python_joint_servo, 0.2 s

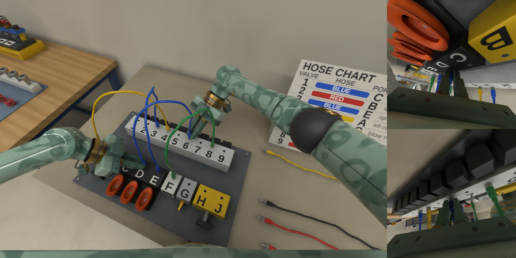R joints 66 5 -72 41 139 -106 -70, 473 5 78, -47 53 -70, -75 -66 0, 11. L joints 34 61 -60 112 107 -52 -42, 369 167 64, 8 -71 -70, 99 12 0, 11. Torso joints 413. Base. Head 0 53. Camera 117 0 582, 60 0 -80, 0 -100 0
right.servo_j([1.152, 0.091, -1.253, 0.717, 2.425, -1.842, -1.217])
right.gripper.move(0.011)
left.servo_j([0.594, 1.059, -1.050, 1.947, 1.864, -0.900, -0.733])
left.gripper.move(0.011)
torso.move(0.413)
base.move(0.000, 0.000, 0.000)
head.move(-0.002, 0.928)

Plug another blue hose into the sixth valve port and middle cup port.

right.servo_j([1.155, 0.091, -1.253, 0.715, 2.429, -1.847, -1.215])
right.gripper.move(0.022)
left.servo_j([0.593, 1.060, -1.050, 1.948, 1.866, -0.900, -0.734])
left.gripper.move(0.022)
